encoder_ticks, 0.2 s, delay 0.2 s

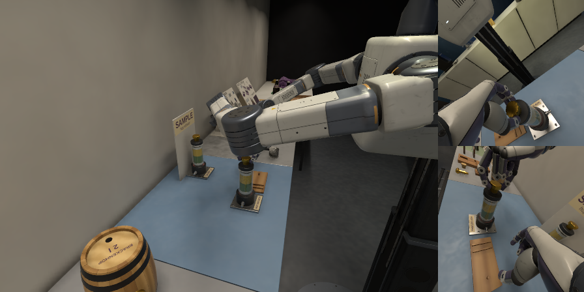R joints 63 63 -91 107 89 -34 -12, 470 -204 134, -13 12 -98, 64 77 1, 41, tips 15 8 125, 15 85 126, 6 43 74, -10 40 66, -21 39 60. L joints 74 6 -85 69 107 -104 -114, 457 -18 205, 0 -1 -100, 100 0 0, 29, tips 15 -25 124, 23 -70 125, 6 -69 125, -10 -43 56, -22 -42 51. Torso joints 874. Base. Camera 283 722 608, 32 -85 -42, -94 -34 -4
2769,2770,1013,3261,3061,1660,1912,41,15,8,125,15,85,126,6,43,74,-10,40,66,-21,39,60,2887,2121,1084,2832,3270,869,746,29,15,-25,124,23,-70,125,6,-69,125,-10,-43,56,-22,-42,51,874,0,0,2048

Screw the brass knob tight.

2768,2770,1013,3260,3063,1661,1910,41,15,8,125,15,86,126,7,43,74,-10,40,66,-21,39,60,2907,2103,1049,2815,3282,860,693,15,15,-38,121,23,-63,124,6,-62,123,-10,-43,56,-21,-41,52,874,0,0,2048
